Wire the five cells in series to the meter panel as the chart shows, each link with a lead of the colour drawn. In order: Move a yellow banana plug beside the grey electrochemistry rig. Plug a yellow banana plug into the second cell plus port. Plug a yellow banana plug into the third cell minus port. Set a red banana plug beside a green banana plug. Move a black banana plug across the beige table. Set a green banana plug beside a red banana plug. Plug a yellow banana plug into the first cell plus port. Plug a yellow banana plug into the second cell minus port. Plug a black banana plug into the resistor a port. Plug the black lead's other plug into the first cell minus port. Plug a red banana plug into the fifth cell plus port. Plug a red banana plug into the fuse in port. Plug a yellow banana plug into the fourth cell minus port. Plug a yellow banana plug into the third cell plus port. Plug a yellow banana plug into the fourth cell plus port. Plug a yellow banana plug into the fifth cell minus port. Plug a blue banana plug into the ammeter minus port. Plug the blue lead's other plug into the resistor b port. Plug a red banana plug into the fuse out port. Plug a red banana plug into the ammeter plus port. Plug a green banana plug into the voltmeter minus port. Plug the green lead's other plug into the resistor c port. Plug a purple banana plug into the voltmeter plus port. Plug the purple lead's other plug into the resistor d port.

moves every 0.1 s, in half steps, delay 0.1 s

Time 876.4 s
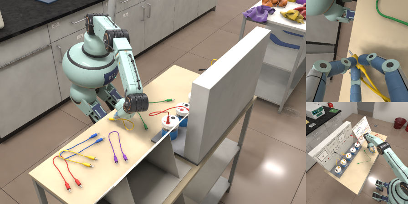C537 R465735536464571561534571438006t500491644i512504645m489503645e462663576

R519464506482500511500
R521462506479500514500
R519464506476500516500
R517468505477500514500
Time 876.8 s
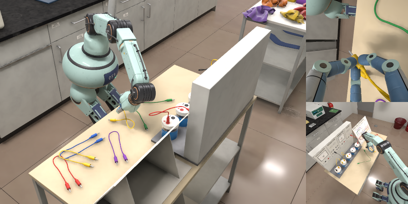C537 R469727537457574551527565429006t500491644i512504645m489503645e466651582

R517472505475500513500
R522474504475498513500
R525476508474498511500
R527476508472498508500
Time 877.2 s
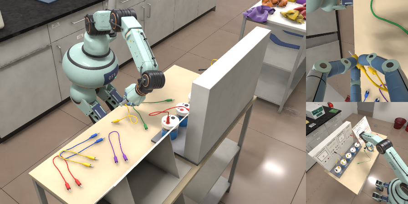C537 R473721538449578537522553418006t500491644i512504645m489503645e470641589

R527476506472498508500
R528478504473496506500
R528480504475496505500
R518488503485498502500
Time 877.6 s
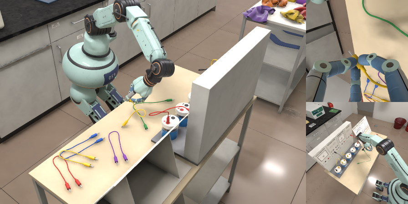C537 R479717538444581519521536409006t500491644i512504645m489503645e473633597

hold
hold
hold
hold
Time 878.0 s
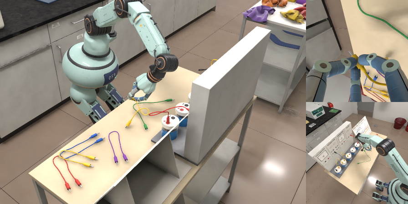C537 R480716538444581515521532408006t500491644i512504645m489503645e474632597

hold
hold
R504496501496500501500
R508492500491500502500
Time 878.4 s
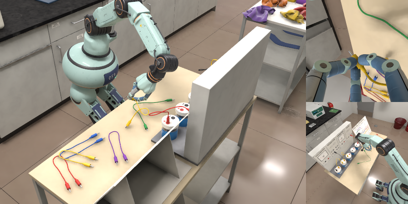C537 R481716538444581515521531407006t500491644i512504645m489503645e474632598

R516488503485498502500
R524486505480496502500
R529482509476496503500
R531482507475496501500
